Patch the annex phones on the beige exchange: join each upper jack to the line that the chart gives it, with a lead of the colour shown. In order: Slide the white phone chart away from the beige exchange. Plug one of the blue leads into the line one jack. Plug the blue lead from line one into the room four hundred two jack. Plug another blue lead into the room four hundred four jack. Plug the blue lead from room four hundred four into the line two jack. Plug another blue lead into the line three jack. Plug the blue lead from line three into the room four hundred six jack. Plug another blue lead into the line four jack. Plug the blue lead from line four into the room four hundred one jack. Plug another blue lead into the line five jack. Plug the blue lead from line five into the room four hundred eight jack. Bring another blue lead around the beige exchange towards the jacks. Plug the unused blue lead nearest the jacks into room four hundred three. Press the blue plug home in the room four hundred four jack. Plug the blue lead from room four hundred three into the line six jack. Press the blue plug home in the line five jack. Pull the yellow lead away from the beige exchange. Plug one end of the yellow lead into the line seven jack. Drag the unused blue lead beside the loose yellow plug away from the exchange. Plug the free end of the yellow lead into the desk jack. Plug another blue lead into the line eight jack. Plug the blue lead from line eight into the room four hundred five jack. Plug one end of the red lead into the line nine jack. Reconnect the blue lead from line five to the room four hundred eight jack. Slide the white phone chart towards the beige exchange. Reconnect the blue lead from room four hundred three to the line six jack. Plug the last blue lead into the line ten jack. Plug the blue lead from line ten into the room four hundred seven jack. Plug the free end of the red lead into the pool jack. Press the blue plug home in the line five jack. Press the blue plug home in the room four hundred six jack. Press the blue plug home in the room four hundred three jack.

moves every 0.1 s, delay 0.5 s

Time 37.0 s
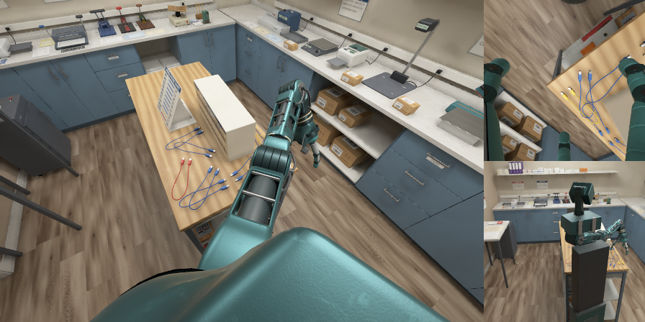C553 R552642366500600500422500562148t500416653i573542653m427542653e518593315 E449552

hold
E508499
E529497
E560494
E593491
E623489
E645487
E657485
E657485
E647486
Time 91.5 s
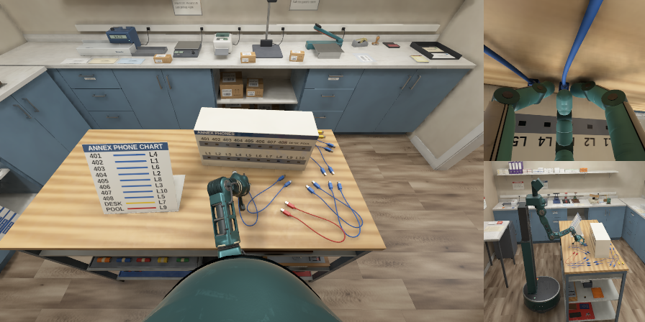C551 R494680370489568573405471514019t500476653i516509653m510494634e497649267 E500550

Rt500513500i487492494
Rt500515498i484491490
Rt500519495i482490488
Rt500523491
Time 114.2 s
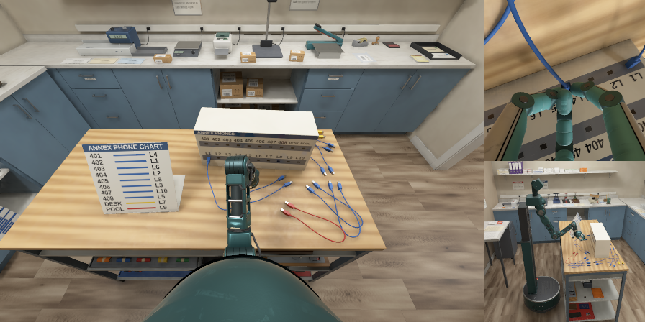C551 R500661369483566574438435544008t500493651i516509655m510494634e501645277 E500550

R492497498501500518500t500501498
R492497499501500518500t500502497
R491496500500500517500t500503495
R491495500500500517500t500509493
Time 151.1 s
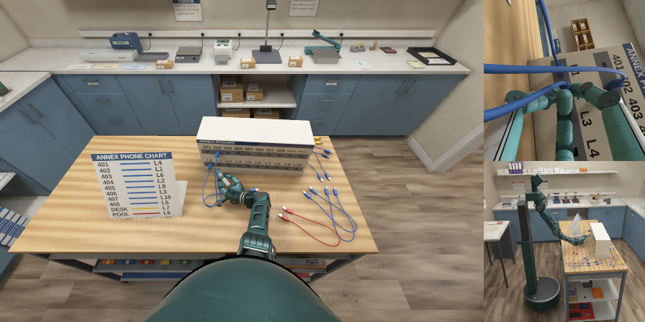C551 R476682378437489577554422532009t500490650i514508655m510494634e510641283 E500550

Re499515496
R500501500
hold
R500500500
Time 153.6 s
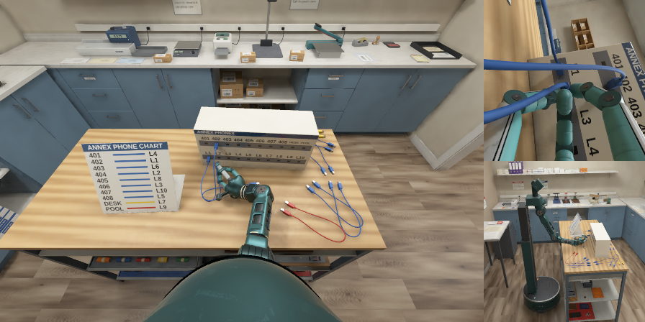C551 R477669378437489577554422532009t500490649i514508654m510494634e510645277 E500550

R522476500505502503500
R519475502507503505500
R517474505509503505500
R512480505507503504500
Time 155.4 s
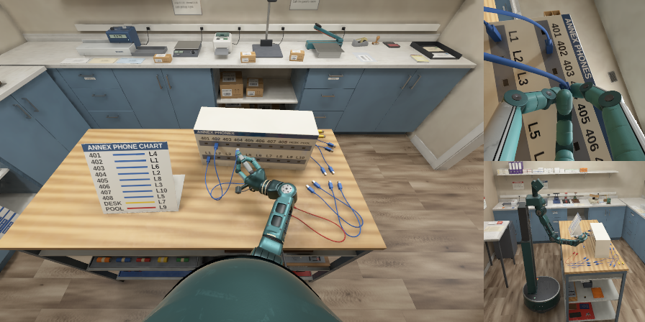C551 R499648377444470578564425517009t500490649i514508654m510494634e516645275 E500550

hold
R500500500
hold
R500500502
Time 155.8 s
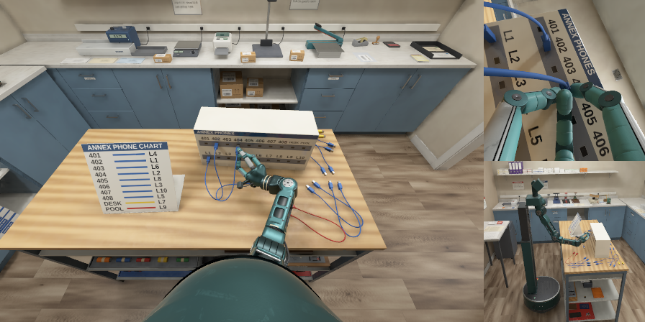C551 R499648381443470576567429522009t500490649i514508654m510494634e518641281 E500550

R500499503
R500499504
R500499504
R501500505
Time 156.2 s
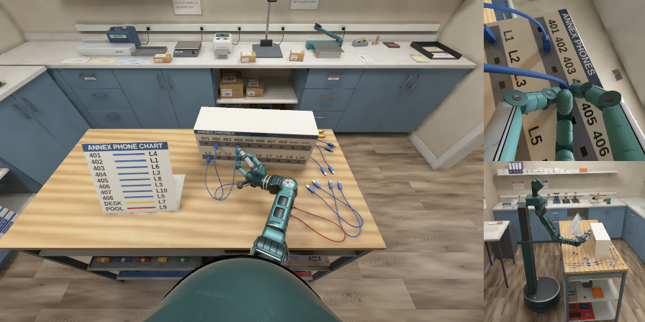C551 R499648381443470576566429522009t500490649i514508654m510494634e519641281 E500550

R501500505t500498502
R500500506t500496502
R500500507t500496502
R499500509t500499501i482490489
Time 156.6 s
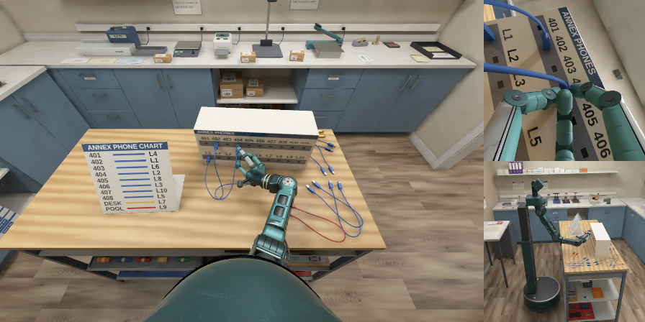C551 R499647383443470576566429522009t500490649i514508654m510494634e519641282 E500550

R499501510t500504499
R499501508t500511495
R499501508
R499501508499501500500
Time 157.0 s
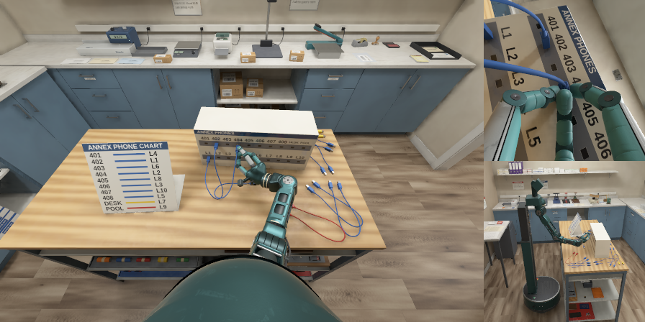C551 R499647384443470576566428522010t500486650i513507653m510494634e519640284 E500550

R500502509
hold
hold
hold
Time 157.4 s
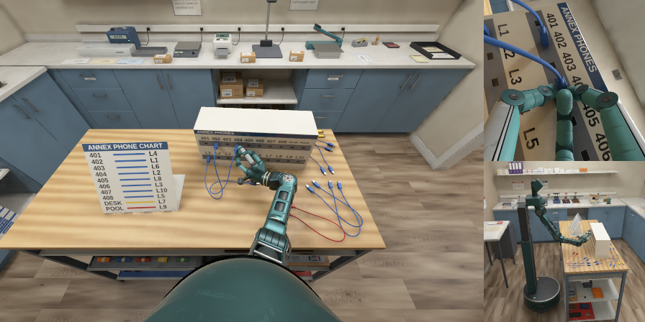C551 R499647386442470576566429522008t500484652i508505651m510494634e520638287 E500550

R498501506
hold
hold
R499501503
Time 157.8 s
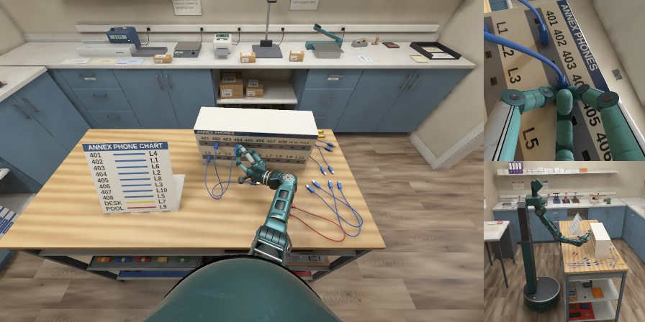C551 R499647387443470576567429522008t500485651i509505651m510494634e520638288 E500550

R499501501
R499501501
hold
hold
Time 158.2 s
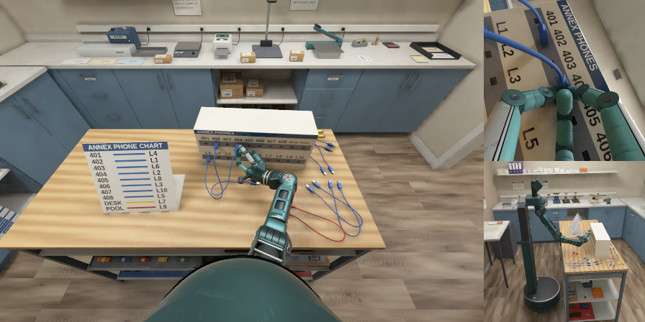C551 R499647387443470576567429522008t500485651i509505651m510494634e520638288 E500550

hold
R499501501t500493500i509505499
Rt500490500
Rt500488500i509505499
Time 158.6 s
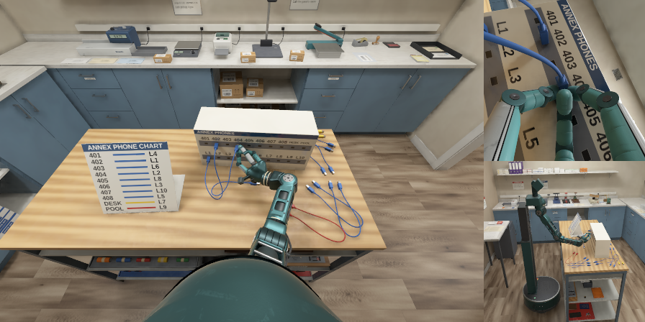C551 R500647386443470576567429522008t500485651i509505651m510494634e520638286 E500550

Rt500496501i507504501
Rt500502501i502501502
Rt500504501
Ri498499502
Rt500501501
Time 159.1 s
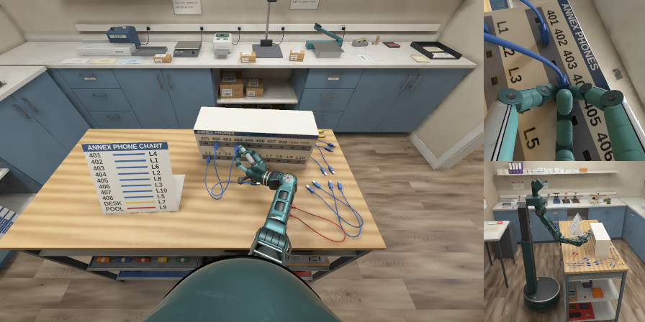C551 R499647386443470577567429522015t500480651i513508650m510494634e520638286 E500550

hold
hold
hold
Ri506504500
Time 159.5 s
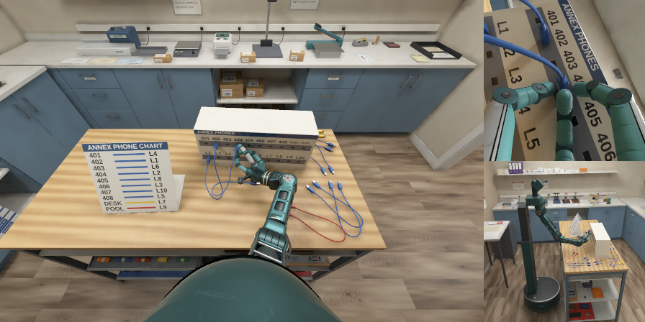C551 R499647386443470577567429522021t500477652i519511651m510494634e520638286 E500550

hold
hold
hold
hold
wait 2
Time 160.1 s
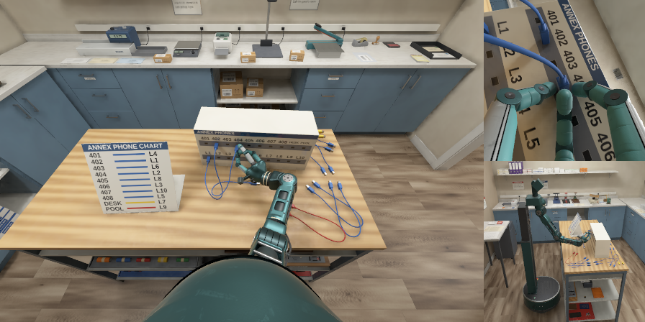C551 R499647386443470577567429522020t500478653i518511653m510494634e520638286 E500550

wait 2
R499500499499500499500
R499500499498500498500
R498500498496501497500
R498499497494501496500
R497500497494501496500
R497500498494501496500
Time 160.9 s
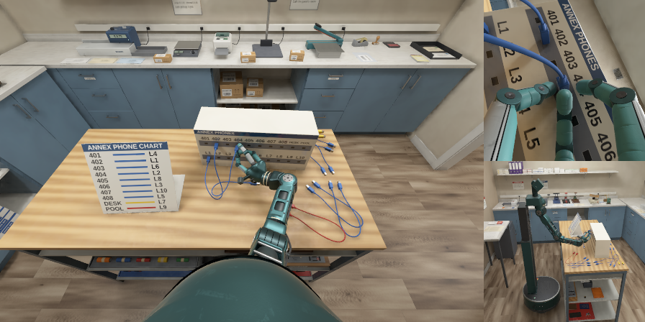C551 R499647386443470577567429522024t500478653i523513653m510494634e520638286 E500550

R497501498494501496500
R497501498494501496500
R497500499495501497500
R498500499497500498500
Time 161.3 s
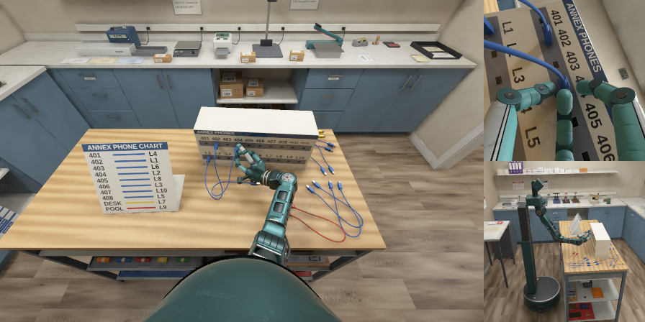C551 R499648385443477579564427525024t500478653i523513653m510494634e519640283 E500550

R499500499499500499500
Rm499501500
hold
hold
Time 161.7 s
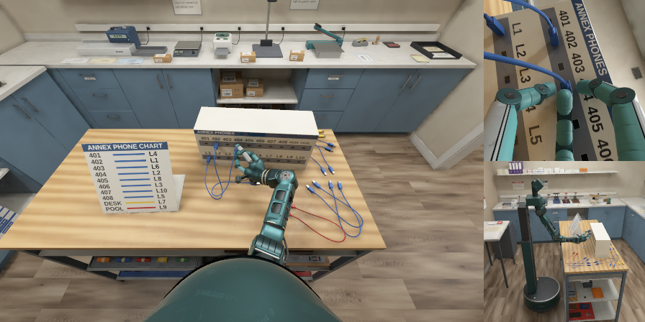C551 R498648385443487581560426530024t500478653i523513653m510494634e518641282 E500550

Rt500506500i499499500
hold
hold
hold
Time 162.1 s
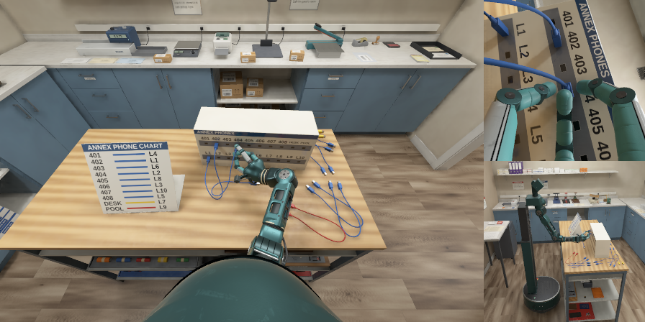C551 R497648384443490582558426532023t500478653i523513653m510494634e517642281 E500550

Rm501500500
hold
hold
hold
hold
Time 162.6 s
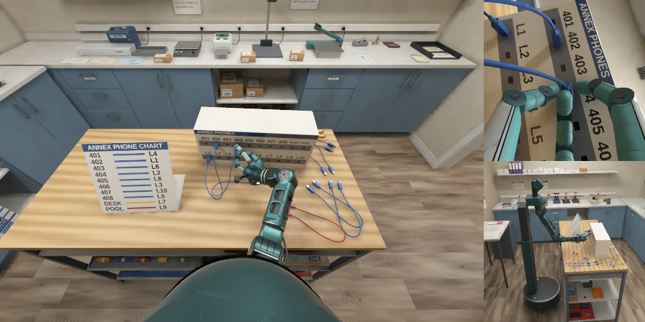C551 R497648384443490582559426532018t500484653i522513653m510494634e517642281 E500550

Rt500508500i490494501
Ri488493499
Ri487492497
Rt500503499i484491492
R500500501t500505498i484491492
Rt500507496
Rt500510495
Rt500511493
Rt500513492
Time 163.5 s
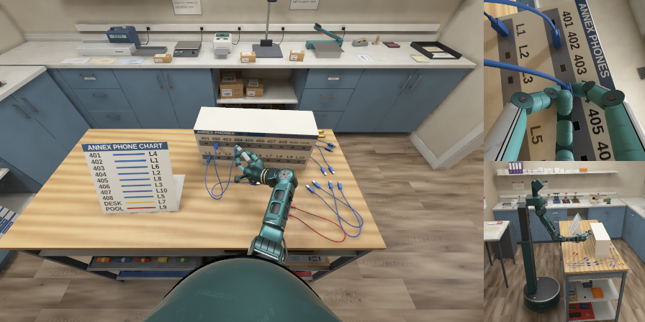C551 R497648384443490582559426532010t500489654i516509654m510494634e517642281 E500550

hold
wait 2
R500500500502502501500
R500500500505505502500
R501500500507506502500
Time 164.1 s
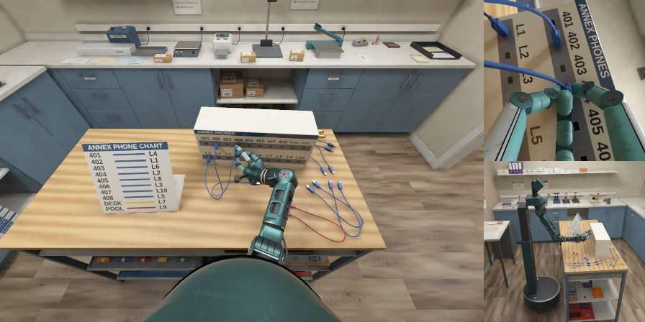C551 R497648384443490581558425532009t500490653i515509654m510494633e517642281 E500550

R501500500507506502500
R502500500506506502500t500503500
R502499500506506503500t500504500m499500502
R502499500507506503500t500506499m499501503
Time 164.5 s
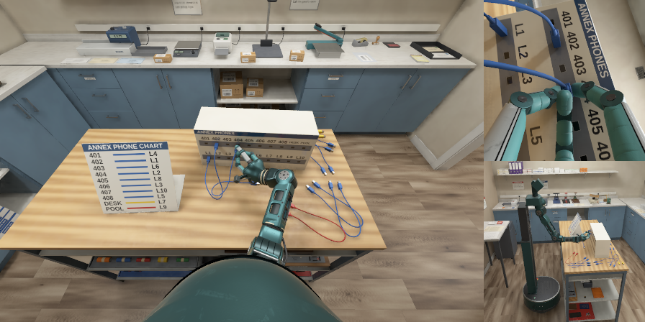C551 R497648384444488582560425530009t500490652i515509654m510494633e517642281 E500550

R502499501507506502500t500510497
R501499501507506502500t500514494
R502498501507507503500t500517491
R502498501507507503500
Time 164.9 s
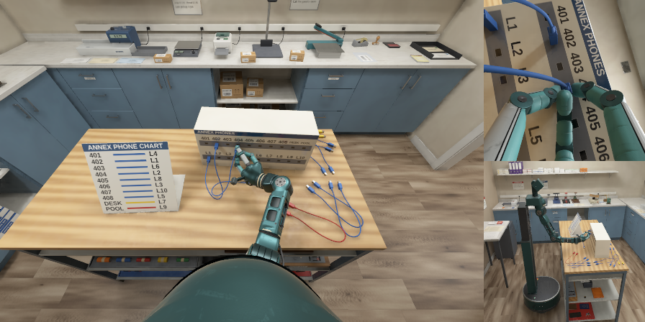C551 R498648384452479585564425518010t500489654i515509654m510494633e515644277 E500550

R503497501507506503500
R503497501t500503498m501500499
R503497501502502501500t500505496m501499498
Rt500508494m501499497
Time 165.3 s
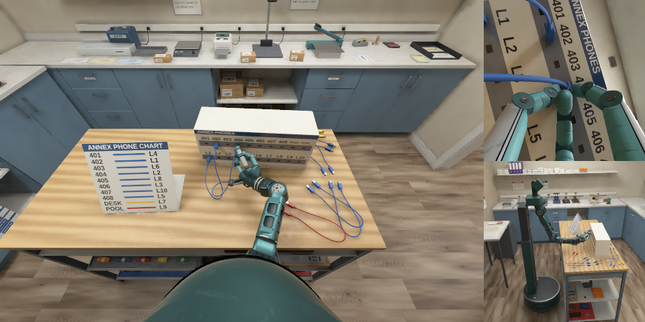C551 R498648384459470586567426506010t500489655i515509654m509495635e513646273 E500550

Rt500513492
Rt500517491m502499498
Rt500520490m502499499
hold
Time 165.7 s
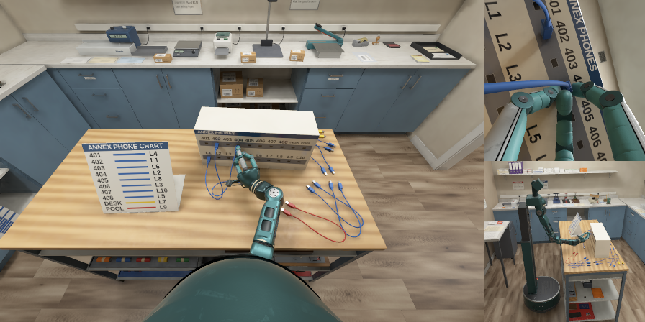C551 R498648384465463586569428497010t500488654i515509654m509495634e512647271 E500550

Rt500492500i508504500m500500502
Rt500487499i510506499m500500503
Rt500489497i509505498m499501504
Rt500492499i506503500
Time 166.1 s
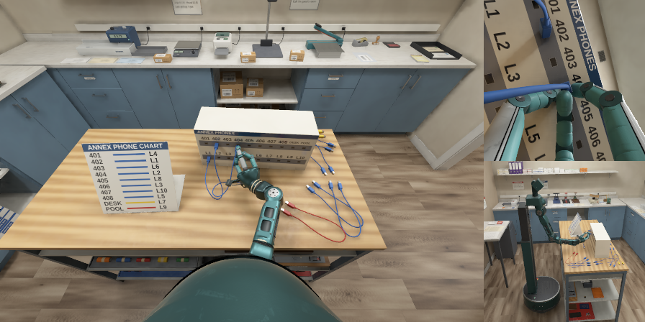C551 R498648384466463586569428497010t500488653i515508654m509495632e512647271 E500550

Rt500501501i500500501
Rt500505502i497499501m498501500
Ri497498501m498501499
Rm498501498
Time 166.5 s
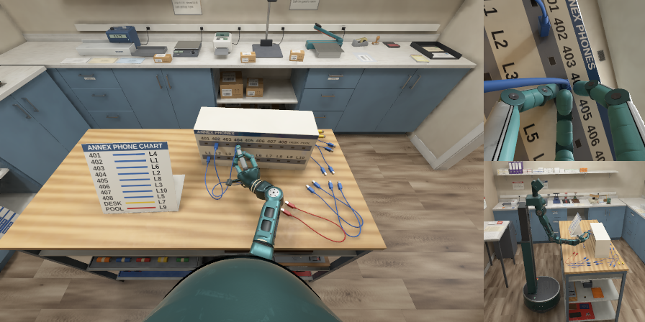C551 R499647384466463586569428496021t500480652i522512653m510494634e511647271 E500550

hold
Ri500500499m501500500
Ri501501499
hold
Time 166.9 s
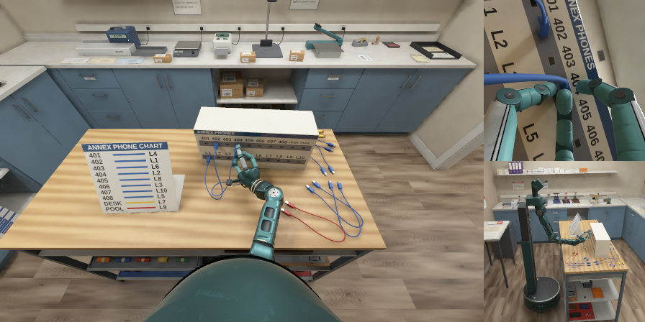C551 R499647384466463586569428496021t500480652i523513654m509495635e511647271 E500550

Ri502501499
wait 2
R500499500498498500500
R500499500496496499500
R500499500494495498500
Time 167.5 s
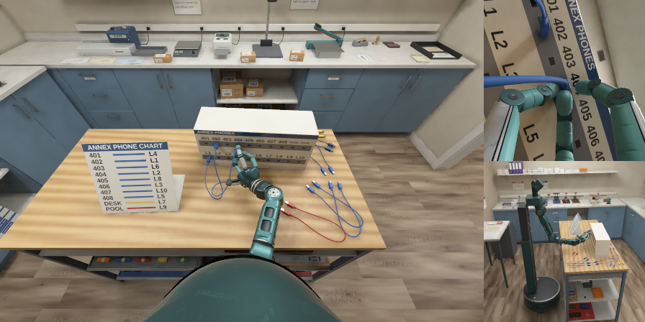C551 R499647384466463586569428496020t500482652i523513653m509495634e511647271 E500550

R500500500492493498500
R500500500491492498500
R501500501492492498500
R500500501492492498500
R500500501491492498500
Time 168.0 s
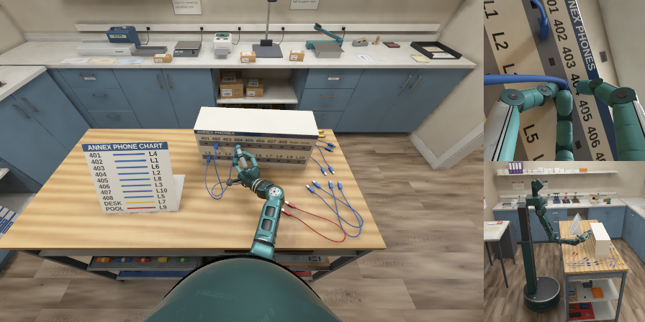C551 R499647384464465586569428500021t500482652i524514652m509495634e512647272 E500550

R500499501491492498500
R500499501492492498500
R500499501494494499500
R500500501496496499500
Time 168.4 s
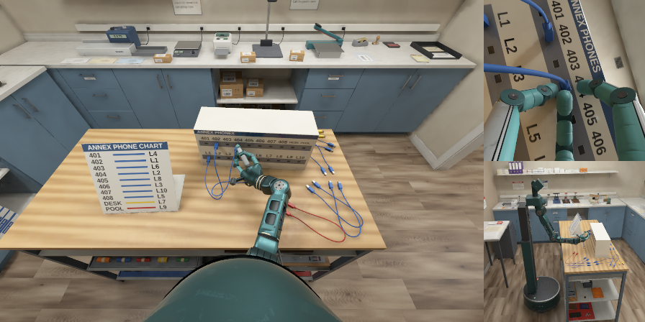C551 R498648384454476586566426515021t500482652i524514652m509495634e514645275 E500550

hold
hold
R499500499
R497500500
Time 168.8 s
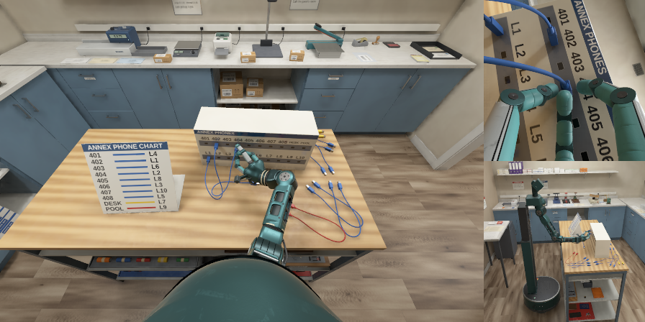C551 R498648384444488582561427532021t500482652i524514652m509495634e518642281 E500550

R496500500
R497500500
hold
Rm501500501
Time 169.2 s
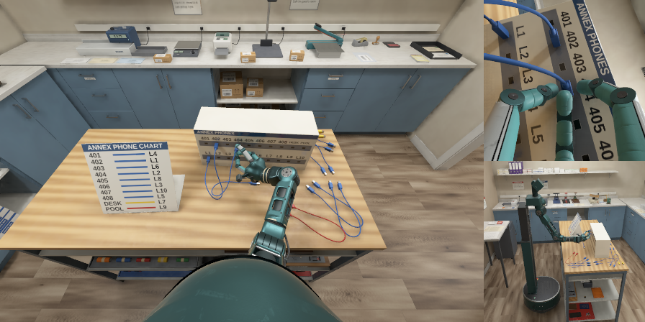C551 R498648385441492580559428536021t500482652i524514652m509495634e519640283 E500550

hold
Rt500510500i492495500
Ri489493499m500500501
Ri488493498
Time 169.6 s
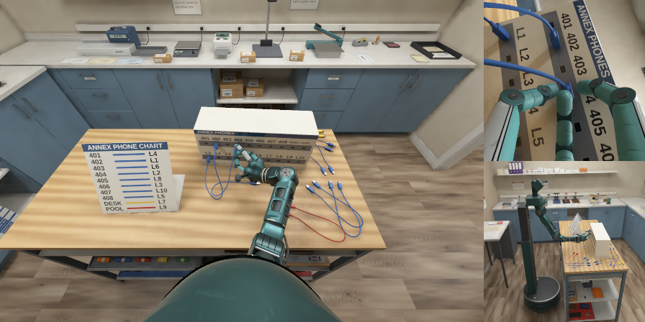C551 R497648384441492580559428536021t500482652i524514652m509495633e518641283 E500550

Rt500504499i487492496m499501500
Rt500505499i486492495m498501500
R499500501t500507498
Rt500509496
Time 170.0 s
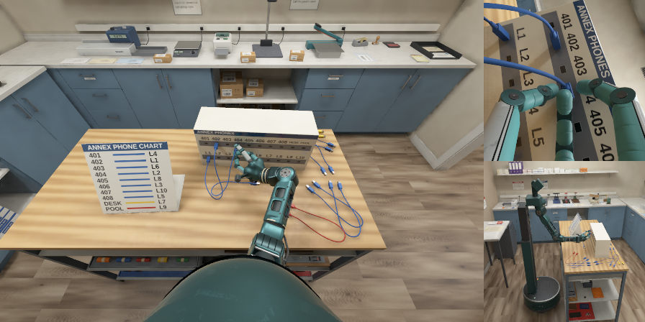C551 R497648384441491580559428536019t500484653i522513653m510494634e518641283 E500550

Rt500511494m501500500
Rt500512492
hold
hold
hold
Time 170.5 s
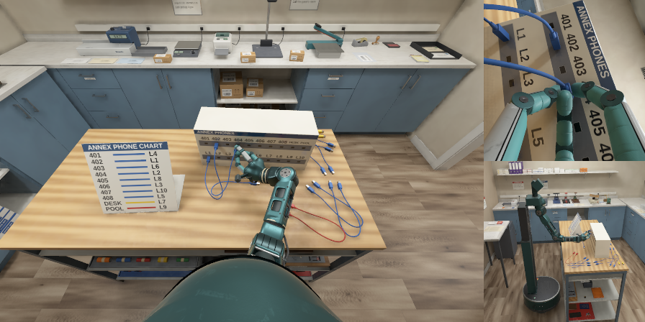C551 R497648384441491580559428536009t500490654i516509654m509495634e518641283 E500550

R501500502499496501500
R503500502498492501500
R504500502498489501500
R504501502498490501500
R503501501499494501500
hold
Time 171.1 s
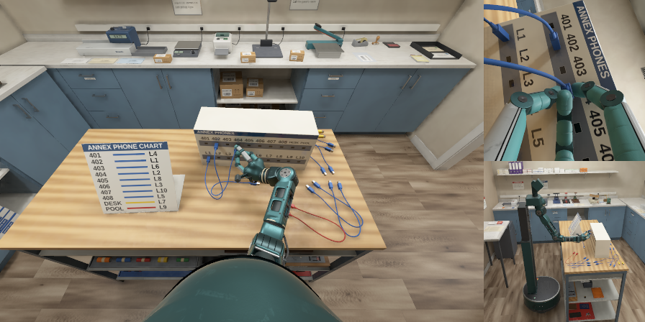C551 R497648384440491580559428536009t500491652i516509654m509495634e518641283 E500550

hold
hold
R500500501
hold
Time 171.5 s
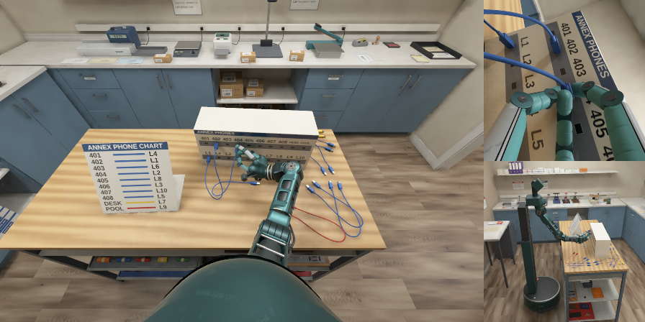C551 R498648384430492571555430546009t500491652i516509654m509495634e522635290 E500550

R501500501
hold
R501500501
hold
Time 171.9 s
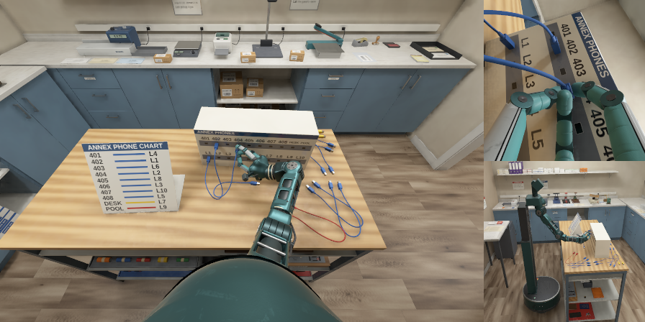C551 R498648385430491571555430546009t500491652i516509654m509495634e523634291 E500550

hold
R501500502t500501500
R501500504t500502501
R501500506t500504500
R501500507t500507498
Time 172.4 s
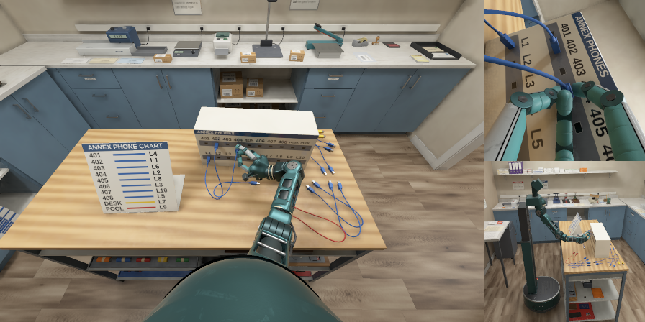C551 R498648385430492571555430546009t500491652i516509654m509495634e523634291 E500550

R501500508t500510495
R501501509t500512493
hold
hold
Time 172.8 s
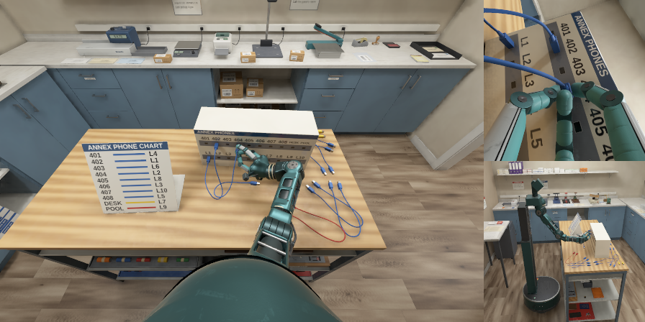C551 R498648385430491571555430546010t500489654i515509654m509495634e523633292 E500550

Rt500503498
R500500506t500505497m498501502
R500500506t500507496m497501503
R500500507t500510495m496502504
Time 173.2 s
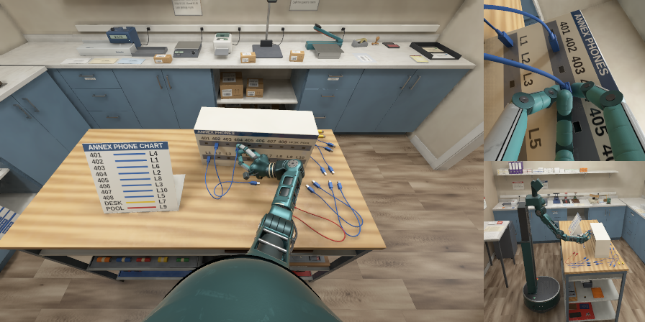C551 R499648387429491570554430547010t500490654i515509654m510494633e524632294 E500550

R501500508t500513494m495503505
R501500510t500515494m494503506
R501500509
hold
R500499507t500502499m500500502
Rt500503497m500500502
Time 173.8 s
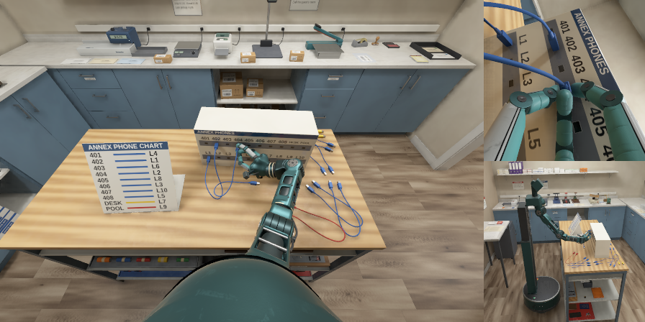C551 R499648387429491570555430547011t500489653i515509654m511494632e524631295 E500550

Rt500504496m499500503
Rt500507494m497502504
Rt500510494m495503506
R499500502t500513494m493504508
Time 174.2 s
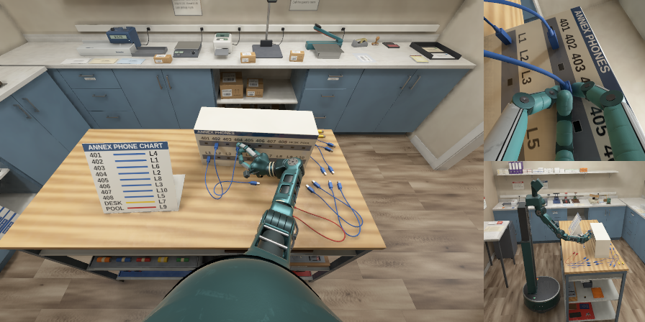C551 R499648388429492570554430547009t500491654i516509654m510494633e524630296 E500550

R499500500
R499501497
R499500495t500504500m497502503
Rt500505500m496502503
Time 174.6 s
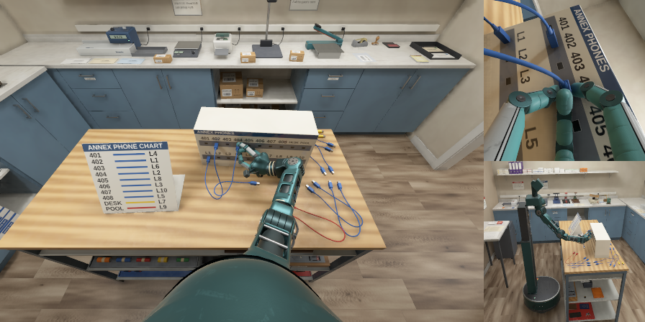C551 R499647388429492570554430546012t500489652i515509654m512493632e524630296 E500550

R499500496t500507499m496502503
R499500496500499500500t500509497
Rt500510495m498501503
Rt500510492m500500502
